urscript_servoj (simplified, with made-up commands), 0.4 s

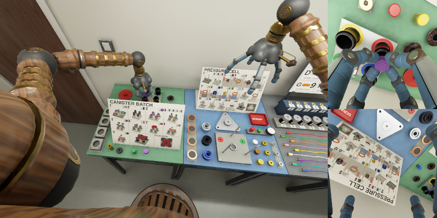R joints 35 74 -63 90 72 -116 -43, 750 -214 1236, 0 0 -100, 0 100 0, 195, tips 0 -110 179, 109 0 179, 0 109 179, -109 0 179. L joints 55 83 -111 92 81 -69 31, 692 362 958, 0 0 -100, -99 16 0, 24, tips 0 20 179, 21 0 179, 0 -24 179, -23 0 179. Torso joints 486. Base. Camera 107 23 1719, 54 18 -82, 31 -95 0
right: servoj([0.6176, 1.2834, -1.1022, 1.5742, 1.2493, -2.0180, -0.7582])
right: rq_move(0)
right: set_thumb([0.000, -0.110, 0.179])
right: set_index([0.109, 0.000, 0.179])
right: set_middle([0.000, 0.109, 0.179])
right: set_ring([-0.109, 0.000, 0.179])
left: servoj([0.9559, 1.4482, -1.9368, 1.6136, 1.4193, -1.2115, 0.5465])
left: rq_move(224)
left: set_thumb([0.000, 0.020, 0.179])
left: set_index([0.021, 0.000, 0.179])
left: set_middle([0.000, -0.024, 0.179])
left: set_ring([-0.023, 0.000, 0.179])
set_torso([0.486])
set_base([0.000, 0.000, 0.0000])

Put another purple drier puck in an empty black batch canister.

left: servoj([0.9509, 1.4238, -1.9480, 1.5952, 1.3993, -1.1993, 0.5428])
left: rq_move(243)
left: set_thumb([0.000, 0.013, 0.175])
left: set_index([0.014, 0.000, 0.175])
left: set_middle([-0.001, -0.013, 0.174])
left: set_ring([-0.014, 0.000, 0.174])
set_base([0.000, 0.000, 0.0003])
